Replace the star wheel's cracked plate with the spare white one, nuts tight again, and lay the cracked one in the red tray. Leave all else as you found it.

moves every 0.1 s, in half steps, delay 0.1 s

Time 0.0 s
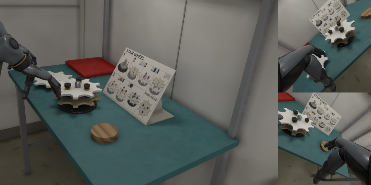C524 R413614488501600500589500545096t517487622i529606624m506607625r482607621e393609396 L358623583500600499411500454096t517513622i529394623m506393625r482393621e266629557

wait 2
Rr501490501
Rr504458495
Rr505437468
Rr504449449
Rr501477454
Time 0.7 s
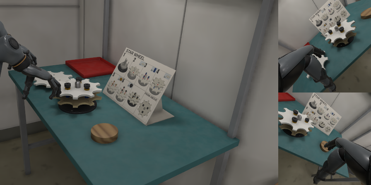C524 R413614488501600500589500545096t517487622i529606624m506607625r485577620e393609396 L358623583500600499411500454096t517513622i529394623m506393625r482393621e266629557

hold
hold
Rr500500498
Lm500502500
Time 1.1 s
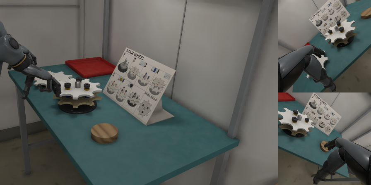C524 R413614488501600500589500545096t517487622i529606624m506607625r487540568e393609396 L358623583500600499411500454096t517513622i529394623m506393625r482393621e266629557

Lm500519499r501511501
Lm500544486r504542495
Li500501500m500555464r505563468
Lm500541458r504551450
Lm500518469r501524457
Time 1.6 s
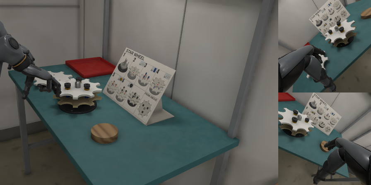C524 R413614488501600500589500545096t517487622i529606624m506607625r487540567e393609396 L358623583500600499411500454080t517513622i529394624m506438609r486437613e266629557

Lr500504479
Lm500502494r500501493
Rt500501500 Li500501501m500500496r500499495
Rt500506502i499494501m500494500 Lt500494502i499511502
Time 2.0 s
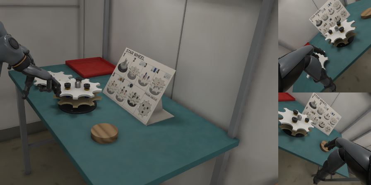C524 R413614488501600500589500545096t517487622i529606624m506607625r487540567e393609396 L358623583500600499411500454071t517513622i529395624m506456578r487461570e266629557

R500498500t500511502i499489501m500488500 L500498500t500489502i498517500
Rt500514502i499488501m500488500 Lt500488501
Rt500511500i499488500m500488500 Lt500489499i499510492
Rt500509499i499488500m500488500 Lt500490494i499510486
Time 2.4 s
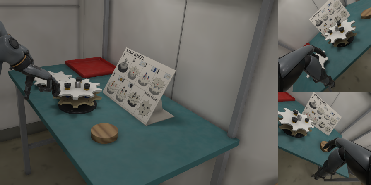C524 R413614488501600500589500545082t517498624i528595625m506596625r487540567e393609396 L358623583500600499411500454053t517503624i527411624m506456575r487460567e266629557

Rt500508499i499489500m500488500 Lt500488487i499510486
Rt500511500i499489500m500488500 Lt500488486i499510492
Rt500502500i500499500m500499500r500500499 Lt500490489i500503497
Rt500514499i500495499m500495499r500501498 Lt500494495i500504499
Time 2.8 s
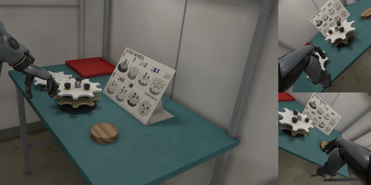C524 R413614488501600500589500545059t517508623i527582625m506584625r487540567e393609396 L358623583500600499411500454033t517489615i527423610m506456575r487460567e266629557

Rt500502500i500496500m500496500r500500499 Lt500497500i499506498m500500498r500500499
Rt500504500 L504498499503502500500t500498500i500502501m500500499r500500499
Rt500507500i500496500m500496500 L510498499507506499500t500495499i500503500
Rt501523495i499490498m500490497r500500498 L518496499511512497500t500498499i500498501m500500501r500500501
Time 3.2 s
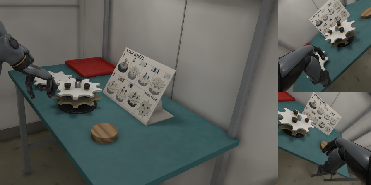C524 R413614488501600500589500545044t517516623i526576625m506577625r487540566e393609396 L358623583500600500411500455022t517481608i526430608m506456574r487460566e266629557

Rt500501500i500499500m500499500r500500501 L528496497516518499500r500500501
Rt500493501i500503501r500500501 L535496496521522499500e501480524
L540496495527526499500e498476527
Ri500503500 L545496492531530497500e501474527
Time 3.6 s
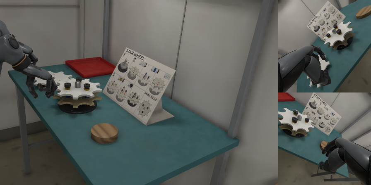C524 R413614488501600500589500545029t517527622i526571624m506572624r487540566e393609396 L363622583501600510407505464020t517479607i526429609m506456575r487460567e267626561

Rm500501500 L551496489534536497500e503472531
L552498488540542497500e501466533
L554500486544546499500e501460533
L554506483551550500500e501454535
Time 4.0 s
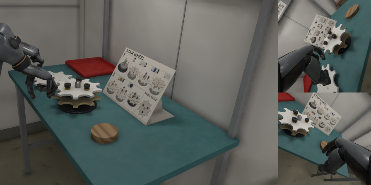C524 R413614488501600500589500545041t517518624i526576625m506575624r487540567e394609396 L375621582509593536401511495021t517479607i526428609m506456575r487460567e267619568

L554508483558556502500e498446538
L548512483564562505500e498438538
L540514486569566508500e494430537
L530516490575570510500e490424535
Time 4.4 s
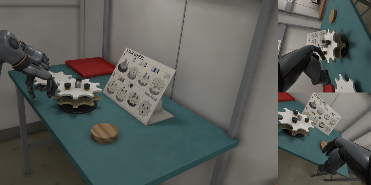C524 R413614488501600500589499545041t517518624i526576625m506575624r487540567e394608396 L387622579528571565408501538021t517479607i526428609m506456575r487460567e268608576

L518514496576572512500e487418530
L508510503578570513500e484416524
L500504508578568513500
L491500511579568515500
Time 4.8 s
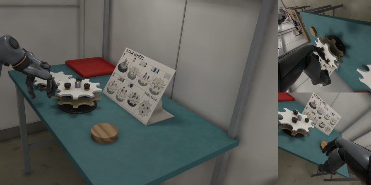C524 R413614488501600500589500545041t517518624i526576625m506575624r487540567e394609396 L393624578556539573434466568021t517479607i526428609m506456575r487460567e266591582

L486498514578566513500
L479496515578566513500
L472496517576564515500
L462494518578564513500
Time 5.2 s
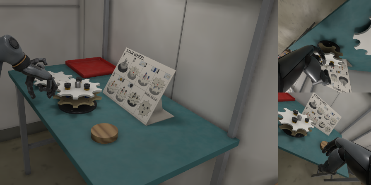C524 R413614488501600500589500545041t517518624i526576625m506575624r487540567e394609396 L392623580586508550474422557021t517479607i526428609m506456575r487460567e262572584

L455490517573566512500
L448486515572568510500
L443474511574570506500
L441460500579578503500
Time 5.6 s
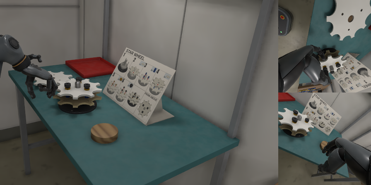C524 R413614488501600500589500545041t517518624i526576625m506575624r487540567e394609396 L382620582600501498501400503021t517479607i526428609m506456575r487460567e256553579

L448442478581586496500
L465436456569584491500
L482442442558574490500e476488479
L492454441550564490500e482508493
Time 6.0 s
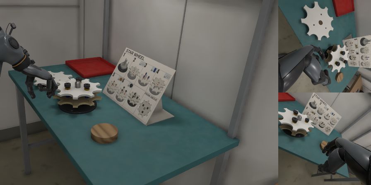C524 R413614488501600500589500545041t517518624i526576625m506575624r487540567e394609396 L370609576582517446485414451021t517479607i526428609m506456575r487460567e250540570

L493466448544556493500e484514498
L489476455544552496500e490516501
L486486466544546499500e491516503
L483492477545542500500e494516503
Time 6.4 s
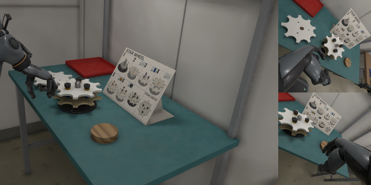C524 R413614488501600500589500545041t517518624i526576625m506575624r487540567e394609396 L367603565558535426460433437021t517479607i526428609m506456575r487460567e246541569

L483498489545538503500e494516503
L483502500547534505500e494514503
L484504510542528506500e496514504
L486502520542524506500e499514504
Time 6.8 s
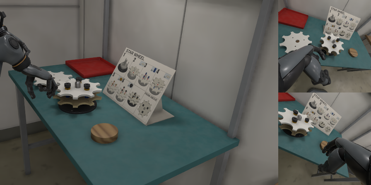C524 R413614488501600500589500545041t517518624i526576625m506575624r487540567e394609396 L362603562532564431439458433021t517479607i526428609m506456575r487460567e244545569

L489502525542520506500e499512504
L490500530540516506500e499514504
L491498534538514507500e501510504
L493496535535510507500e501508504
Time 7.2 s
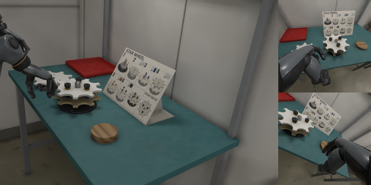C524 R413614488501600500589500545041t517518624i526576625m506575624r487540567e393609396 L359604568519584450430476432021t517479607i526428609m506456575r487460567e243548570

L496492535532508504500e500508503
L497490534530506504500e501510504
L496492532527504504500e500508503
L497490528523502503500e501504501
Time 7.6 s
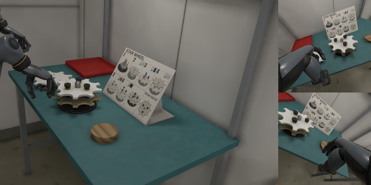C524 R413614488501600500589500545041t517518624i526576625m506575624r487540567e393609396 L357603575514594469427488433021t517479607i526428609m506456575r487460567e244550570

L498492524518502504500e504506504
L498492521517502503500
L500492517513500501500
L499494510507500501500
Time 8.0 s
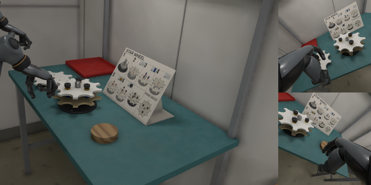C524 R413614488501600500589500545041t517518624i526576625m506575624r487540567e394609396 L356602582510598484426497433021t517479607i526428609m506456575r487460567e244551571

L500498506504500501500
L500500503503500500500
hold
hold
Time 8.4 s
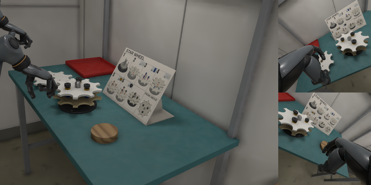C524 R413614488501600500589500545041t517518624i526576625m506575624r487540567e394609396 L356601584509599490426500433021t517479607i526428609m506456575r487460567e244550571

hold
R501498507501500499500
R506494517507498496500
R510490530511496494500e507490504
R514486543514494492500e513482504
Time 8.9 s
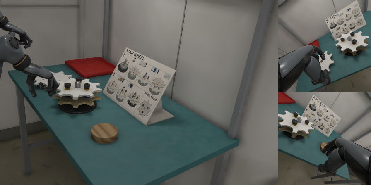C524 R414613491502600503589496546041t517518624i526576625m506575624r487540567e394609397 L356601584509599490426500433021t517479607i526428609m506456575r487460567e244551571

R515478555520492489500e514482511
R515472564523490486500e514482514
R515468572527488485500e515478516
R512462581530484482500e517474514
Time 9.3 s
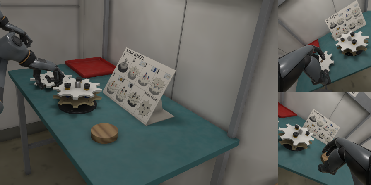C524 R418608504511598518585482550041t517518624i526576625m506575624r487540567e397605399 L356601584509599490426500433021t517479607i526428609m506456575r487460567e244550571

R508456588533480479500e518470516
R504450592534476478500e520466517
R497446593533470476500e520462520
R485446590531466475500e518460519
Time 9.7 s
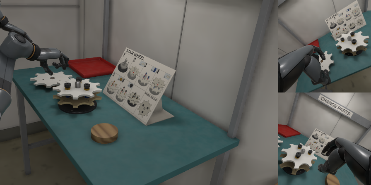C524 R420599522519590539574460555041t517518624i526576625m506575624r487540567e401598404 L356601584509599490426500433021t517479607i526428609m506456575r487460567e244550571

R474448588531462475500e518454519
R464452580527456473500e517452520
R453458572521450473500e514454520
R443470562514446475500e513450518
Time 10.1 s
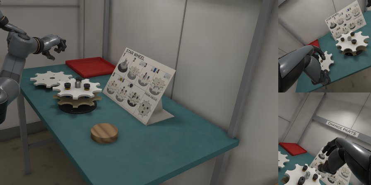C524 R413586543520574565542434562041t517518624i526576625m506575624r487540567e405587409 L356601584509599490426500433021t517479607i526428609m506456575r487460567e244550571

R440484548507446476500e510450518
R440500534502444476500e508448520
R442514518494442477500e506448517
R448530501485446479500e503446514 Le501504501
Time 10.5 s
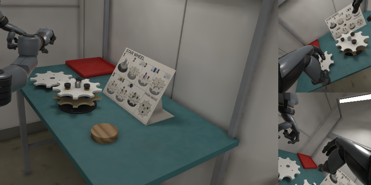C524 R401583553507569572507427568041t517518624i526576625m506575624r487540567e408576414 L356601584509599490426500433021t517479607i526428609m506456575r487460567e244551571

R458540486479448479500e500442514
R472550472472452480500e498448516
R483548460466456480500e497448514
R498552449461462483500e496448510
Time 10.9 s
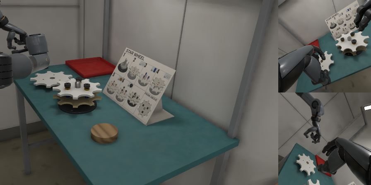C524 R391593549493581558464443574041t517518624i526576625m506575624r487540567e408564416 L356601584509599490426500433021t517479607i526428609m506456575r487460567e244551571

R509548441459468484500e494450508
R519542436460472486500
R526534435460478488500
R529528435462484490500
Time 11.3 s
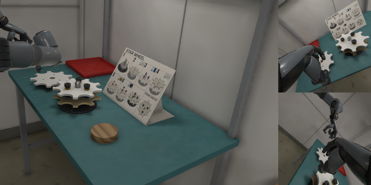C524 R393603538492593535444467576041t517518624i526576625m506575624r487540567e407555418 L356601584509599490426500433021t517479607i526428609m506456575r487460567e244551571

R529520441465488490500
R527514448470490490500e494478506
R523508458476492493500
R517506466480496494500
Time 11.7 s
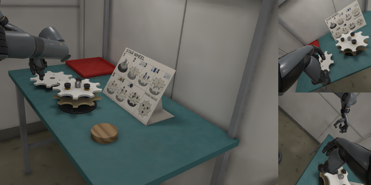C524 R400608523498600508434493575041t517518624i526576625m506575624r487540567e405548419 L356601584509599490426500433021t517479607i526428609m506456575r487460567e244551571

R513502479487498496500
R506500489493498499500
hold
hold
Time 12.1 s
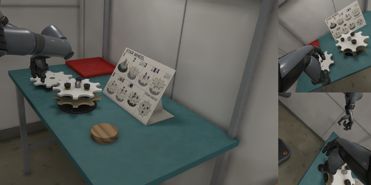C524 R402608519500600500433500574041t517518624i526576625m506575624r487540567e405545419 L356601584509599490426500433021t517479607i526428609m506456575r487460567e244551571

hold
B506500504
B517500511
B530501520
B541501528
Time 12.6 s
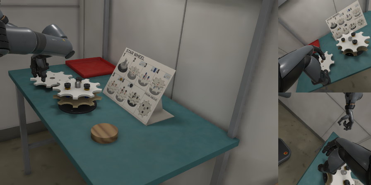C524 R403608521500600500432500573041t517518624i526576625m506575624r487540567e408545422 L356600586510599490427501432021t517479607i526428609m506456575r487460567e245551572

R508506509 L507506507 B550502533
B557502537
L500500503 B560502540
B563502540
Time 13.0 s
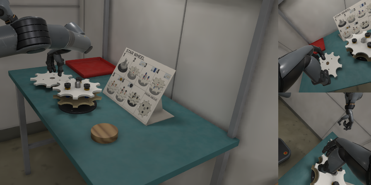C524 R414608539500600500426500567041t517518624i526576625m506575624r487540567e429545444 L361601600510599491433500426021t517479607i526428609m506456575r487460567e252551577

B561502540
R500500503 B556502537
B549502532
B540501525
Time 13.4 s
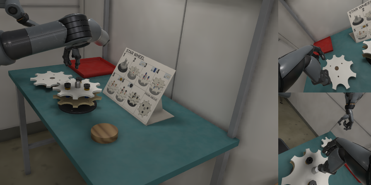C524 R427609571500600500417500556041t517518624i526576625m506575624r487540567e452545475 L367601624511599492443500418021t517479607i526428609m506456575r487460567e261551585

B529501517
R497496491 L499496493 B516500510
hold
L496496493
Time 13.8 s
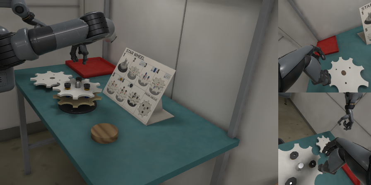C524 R431609586500600499414500551041t517518624i526576625m506575624r487540567e462545491 L369601635512599492448500414021t517479607i526428609m506456575r487460567e265551589

hold
hold
hold
hold
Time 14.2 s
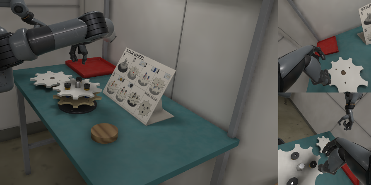C524 R431608584500600500414500552041t517518624i526576625m506575624r487540567e462545490 L368600634512599493448500415021t517479607i526428609m506456575r487460567e265551590

R500508500e500508500 L500508500e500508500
R497522497e500524500 L497522497e500524500
R499540499e500538500 L499538499e500536500
R501550501e500544500 L501548501e500542500
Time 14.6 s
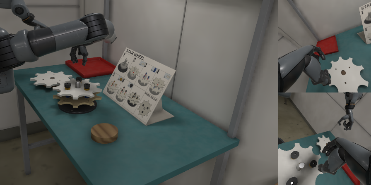C524 R431611584500600500414500552041t517518624i526576625m506575624r487540567e462548490 L368603634512599493448500415021t517479607i526428609m506456575r487460567e265553590

R501552501e500546500 L501552501e500544500
R500544500e501546499 L501546499e500544500
R500532497e500540497 L500532497e500542500
R501514499e499524499 L499514499e500530500
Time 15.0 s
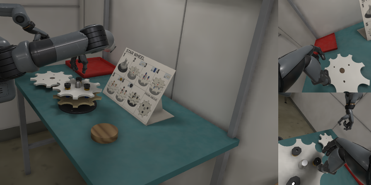C524 R431622585500600500414500551041t517518624i526576625m506575624r487540567e462558491 L368614634512599493448500415021t517479607i526428609m506456575r487460567e265563590

L500504500
hold
hold
hold
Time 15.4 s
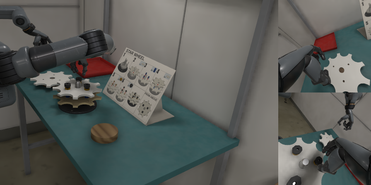C524 R431623585500600500414500551041t517518624i526576625m506575624r487540567e462561490 L368616634512599493448500415021t517479607i526428609m506456575r487460567e265566590

R496516499
R493530499
R496534499
R500530500
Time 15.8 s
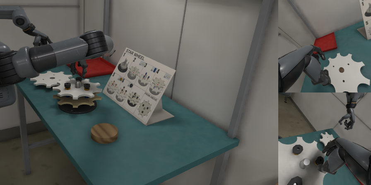C524 R430627585500600500414500552041t517518624i526576625m506575624r487540567e462562491 L368616634512599493448500415021t517479607i526428609m506456575r487460567e265566590

R500518500
hold
hold
hold
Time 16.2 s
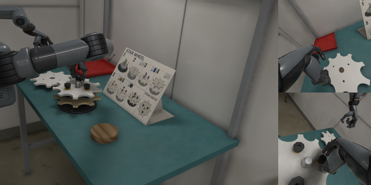C524 R430631585500600500414500551041t517518624i526576625m506575624r487540567e463564491 L368616634512599493448500415021t517479607i526428609m506456575r487460567e265566590

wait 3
R499506499500496500500t500506500i499494500m500495500
R499512499500494500500t500512500i499489500m500489500
R500510500500492500500t500512500i499488500m500488500
R501506501500492500500t500503499i500499499m500499499
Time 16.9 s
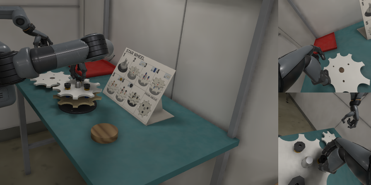C524 R430632584500600500413500549031t517523624i526570625m506571625r487540567e463565492 L368616634512599493448500415021t517479607i526428609m506456575r487460567e265566590

R501504499500492500500t501511497i500497499m500497498r500500498
R501504499500488500500t501521493i500493497m500493496r500500497
R501502501500462500500t501521494i499491498m500491497
R501502501500432500500t501516495i499493498m500492497r500500497
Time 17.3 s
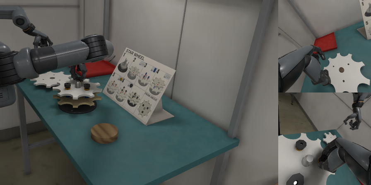C524 R430633584500600500410500543025t518527623i525568624m506569624r487540565e463566493 L368616634512599493448500415021t517479607i526428609m506456575r487460567e265566590

R500502503500408500500t501517495i499492498m500491497r500500497 L499500501
R499502501500392500500t501520493i499490497m500489496r500500497
R499502501500386500500t500521493r500500497
R499500501499384499500r500500497
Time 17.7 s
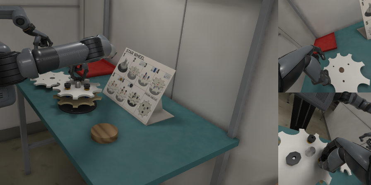C524 R431633585500600501402500481024t518528623i525567624m506569624r487540561e456572508 L368616634512599493448500415021t517479607i526428609m506456575r487460567e265566590

R499500501499382499500e425496580
R499500501499384499500
R499500501499384499500r500501499
R497500500500386500500e453458527
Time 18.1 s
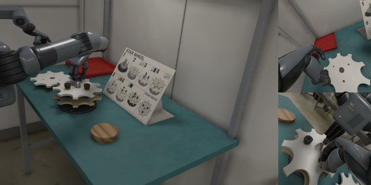C524 R431633585499600500443500418024t517528623i525567624m506569624r487540558e442572525 L368616634512599493448500415021t517479607i526428609m506456575r487460567e265566590

R499500499500386500500
R499500499499384499500r500501499e473434496
R499500499499384499500
R500500497500384500500
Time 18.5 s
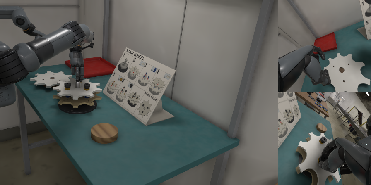C524 R431633585499600500524500403024t517527623i525567624m506569624r487541558e434561528 L368616635512599493448500415021t517479607i526428609m506456575r487460567e265566590

R500500497500384500500
R501500496500388500500
R503500497500406500500 L503500497
R503500497500430500500
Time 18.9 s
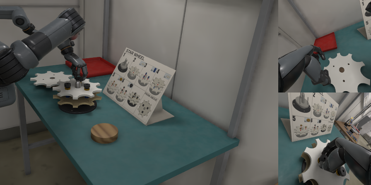C524 R430633586500600500594500465024t517527623i525567624m506568624r487542557e436549520 L368616634512599493448500415021t517479607i526428609m506456575r487460567e265566590

R503500497500462500500
hold
hold
hold
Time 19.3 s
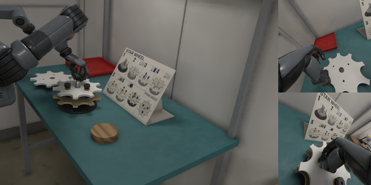C524 R430633586500600499600500497024t517527623i525567624m506568624r487542557e439545515 L368616634512599493448500414021t517479607i526428609m506456575r487460567e265566590

R513502490t500511497i500496499m500495498
R520502483t500499500i500499500m500499500
R528502475500500500500i500501500m500502500
R536502468t499501499i500503500m500504500
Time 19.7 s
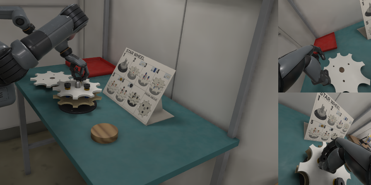C524 R430633585500600500600500497026t519524623i525566624m506567623r487542557e440545514 L368616635512599493448500414021t517479607i526428609m506456575r487460567e265566590

R543502472t499505499i500504500m500504500e514490475
R547502485t500507499i500504500m500504500
R541500507t501502500i501507501m500507501r500499504
R531502523t502499500m500505501r500499505
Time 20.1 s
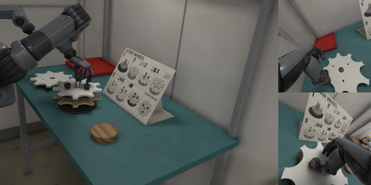C524 R438632579500600500600500498036t516518623i526570624m506571623r487542557e443543509 L369616634512599493448500415021t517479607i526428609m506456575r487460567e265566590

R518500535i500505501r500498506 L497500503
R504500541t504498500r500499506
R486500540t504496501 L497500503
R470502532t504493501m500501500
